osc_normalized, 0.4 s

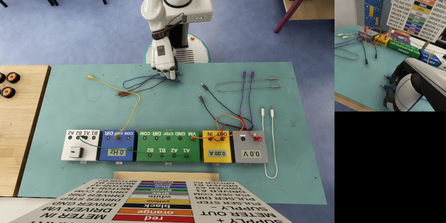R 526 -55 13, 4 29 -96, 99 -13 0, 4, tips 24 48 155, 25 85 157, 9 62 105, -14 57 93, -30 55 85. Base. Camera 983 -98 774, -32 -2 -95, 7 100 -5

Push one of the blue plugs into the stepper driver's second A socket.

[-0.005, -0.001, -0.038, 0.000, 0.000, 0.000, 0.94, 0.000, 0.000, 0.000, 0.000, 0.000, 0.000, 0.000, 0.000, 0.000, 0.000, 0.000, 0.000, 0.000, 0.000, 0.000, 0.000, 0.000, 0.000]
